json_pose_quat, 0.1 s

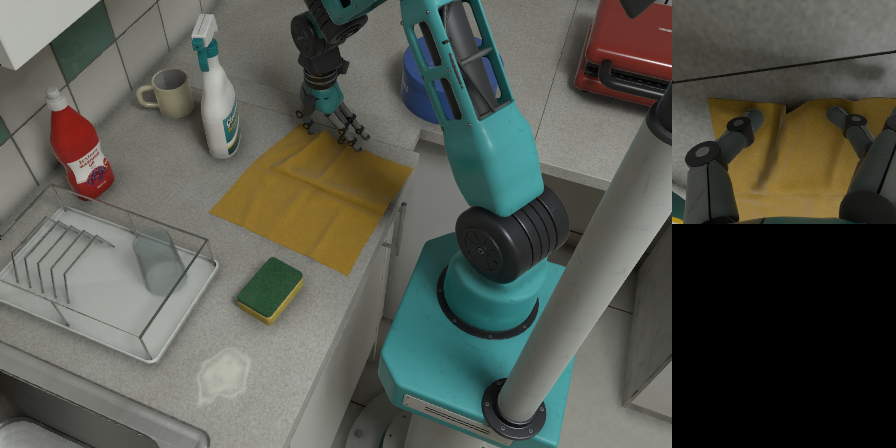R 409 -225 17, -1 1 -100, -100 7 1, 49, tips 0 -24 123, 19 85 110, 0 40 123, -19 86 108. Camera 47 579 833, 24 -58 -78, -92 -39 0
{"arm": {"position": [0.409, -0.225, 0.017], "rotation": [0.002, 0.681, -0.732, -0.006], "gripper": 0.049, "thumb": [0.000, -0.024, 0.123], "index": [0.019, 0.085, 0.110], "middle": [0.000, 0.040, 0.123], "ring": [-0.019, 0.086, 0.108]}}

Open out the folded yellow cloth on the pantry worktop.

{"arm": {"position": [0.408, -0.225, 0.016], "rotation": [0.004, 0.681, -0.732, -0.008], "gripper": 0.036, "thumb": [0.000, -0.011, 0.122], "index": [0.019, 0.086, 0.109]}}
